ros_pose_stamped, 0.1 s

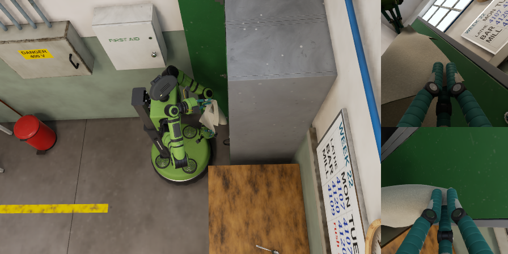R 342 -140 534, 82 41 -41, 36 19 91, 8. L 342 -181 195, 29 -30 91, 18 -91 -37, 6. Camera 445 -985 2159, -11 39 -91, 99 1 -12
right_pose: {position: {x: 0.3419, y: -0.1397, z: 0.5335}, orientation: {x: 0.437, y: 0.715, z: 0.464, w: 0.286}}
right_gripper: {position: 0.0085}
left_pose: {position: {x: 0.3420, y: -0.1813, z: 0.1947}, orientation: {x: -0.131, y: 0.172, z: -0.969, w: 0.118}}
left_gripper: {position: 0.0058}

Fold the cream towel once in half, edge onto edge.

right_pose: {position: {x: 0.3422, y: -0.1549, z: 0.5355}, orientation: {x: 0.449, y: 0.709, z: 0.461, w: 0.288}}
right_gripper: {position: 0.0050}
left_pose: {position: {x: 0.3417, y: -0.1817, z: 0.1982}, orientation: {x: -0.139, y: 0.177, z: -0.970, w: 0.095}}
left_gripper: {position: 0.0000}
